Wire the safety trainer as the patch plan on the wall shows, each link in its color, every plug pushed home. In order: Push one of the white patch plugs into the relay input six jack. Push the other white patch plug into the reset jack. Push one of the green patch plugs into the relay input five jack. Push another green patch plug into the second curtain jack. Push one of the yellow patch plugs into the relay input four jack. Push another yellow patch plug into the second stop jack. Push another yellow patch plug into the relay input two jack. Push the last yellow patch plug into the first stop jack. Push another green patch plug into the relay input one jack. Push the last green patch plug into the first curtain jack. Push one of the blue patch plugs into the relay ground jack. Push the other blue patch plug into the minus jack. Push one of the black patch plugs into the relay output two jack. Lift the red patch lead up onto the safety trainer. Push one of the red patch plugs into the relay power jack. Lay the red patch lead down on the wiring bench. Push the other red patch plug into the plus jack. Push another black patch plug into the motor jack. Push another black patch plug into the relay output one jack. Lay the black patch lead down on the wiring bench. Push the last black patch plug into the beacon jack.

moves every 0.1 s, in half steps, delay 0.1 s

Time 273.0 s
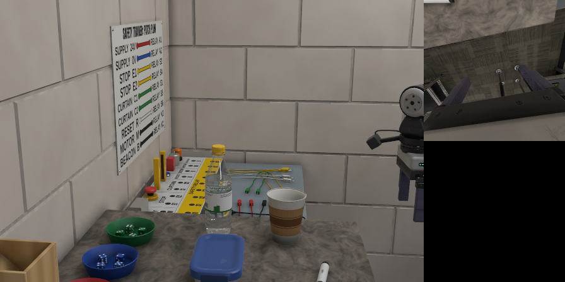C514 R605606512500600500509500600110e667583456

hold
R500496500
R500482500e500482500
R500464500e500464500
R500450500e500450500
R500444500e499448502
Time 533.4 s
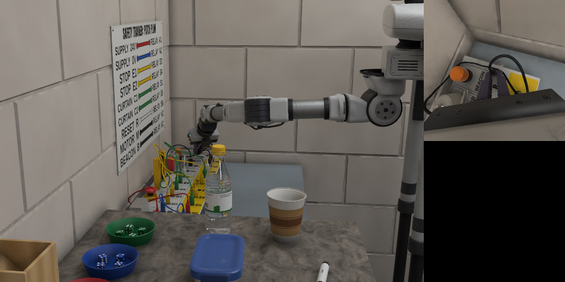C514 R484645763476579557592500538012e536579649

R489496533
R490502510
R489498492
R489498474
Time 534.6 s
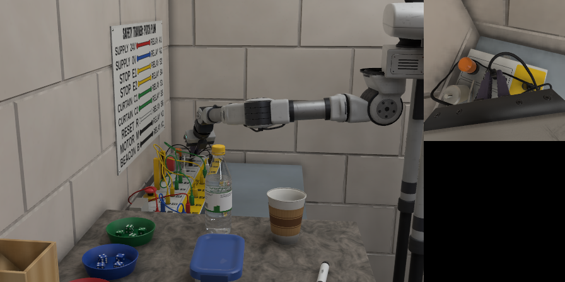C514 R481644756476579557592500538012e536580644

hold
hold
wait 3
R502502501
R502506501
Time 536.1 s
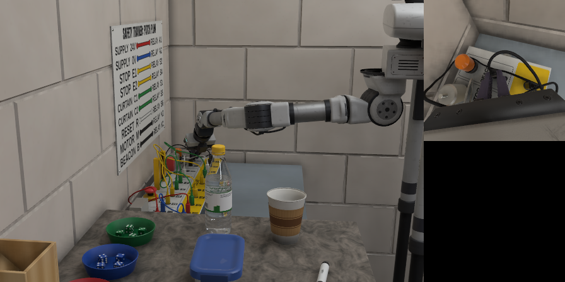C514 R481647756476578557592500539012e536583644

R503524499
R503528499
R503526499
R503530499
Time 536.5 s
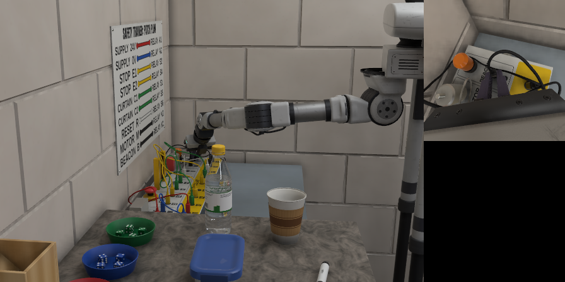C514 R481649756476578558592501538012e536583644

R503534499
R497504501500500500500
R500502500498500499500
hold
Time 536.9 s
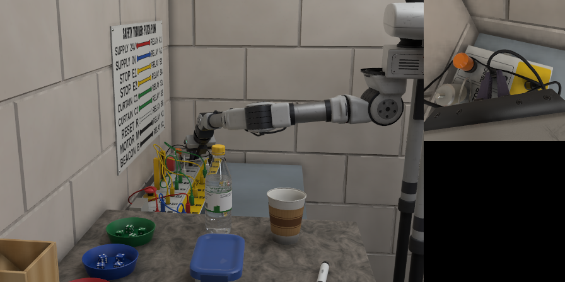C514 R481649756476578558592500538012e536583644

hold
hold
hold
R500502500498500499515
R503500499498500499513
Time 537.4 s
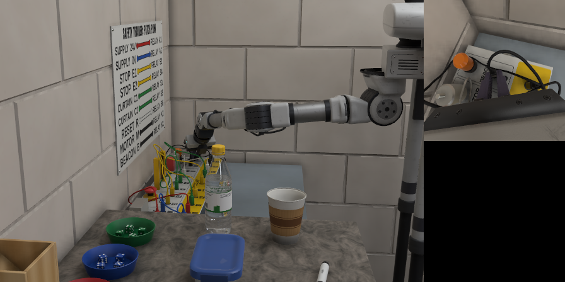C514 R481649756476578558592500538012e536583644

hold
hold
hold
R500500500
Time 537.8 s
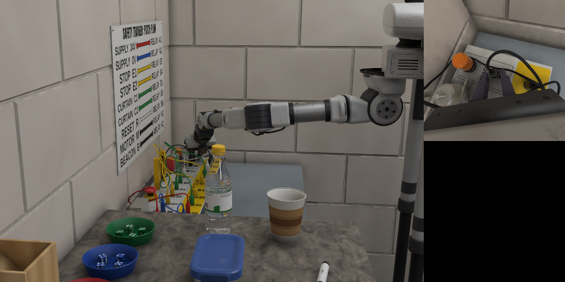C514 R481649756476579557592500539025e536583644

hold
R501492494
R506478485
R516460470
R533448461e500456443
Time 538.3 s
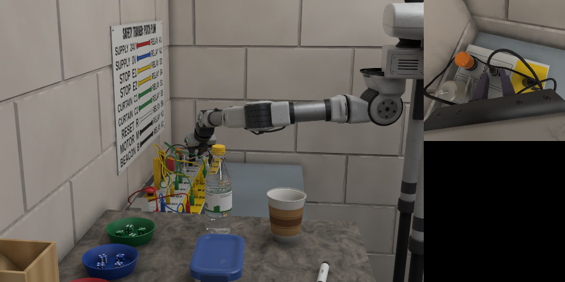C514 R482646754476579557592500539025e536582642

R558440448e503440424
R586436440e510434412
R606438435e517436407
R613442439e522438414
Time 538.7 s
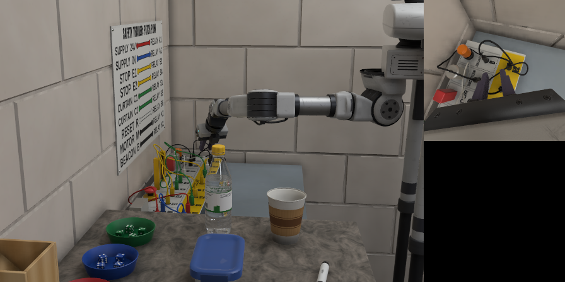C514 R495634743475578557592501539025e537571628

R616448443499502497500e526444423
R617450445e530448430
R617450448e531452435
R620452447e533454440
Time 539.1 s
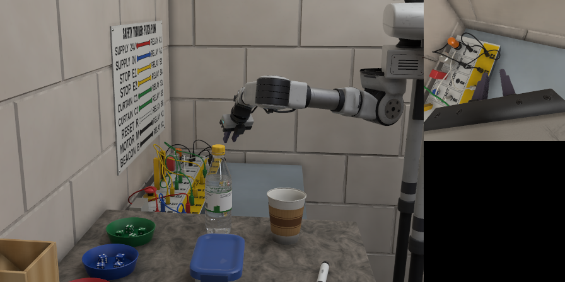C514 R518623731476579557592500538025e542559612

R617452448e535458444
R613454448e538460448
R597458455e534464455
R584466464e528470465
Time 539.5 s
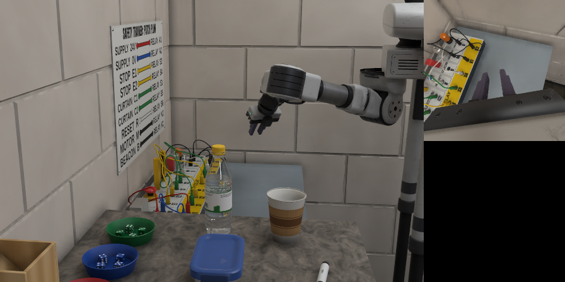C514 R541613720476579557592500538025e549550600

R562476475e520480479
R541486484e513488484
R523492492e507494492
hold
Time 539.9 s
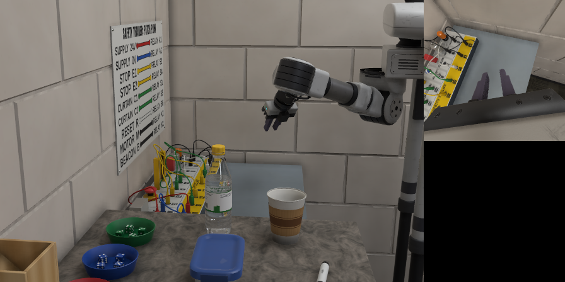C514 R553609716476579557592500538025e554546594

hold
hold
hold
hold
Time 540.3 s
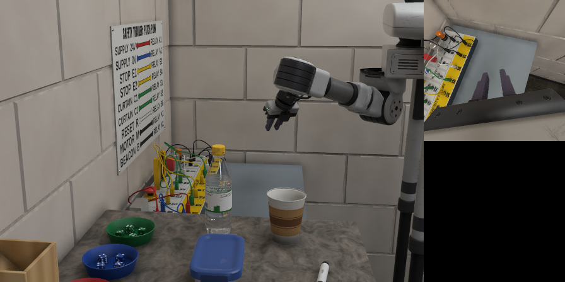C514 R553609715477579557593500538025e554545594

hold
hold
hold
hold
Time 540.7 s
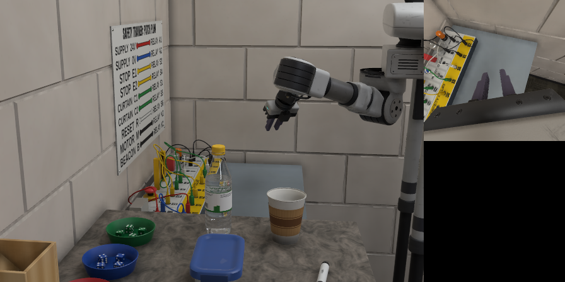C514 R553609715477579557593500538025e554545594

done
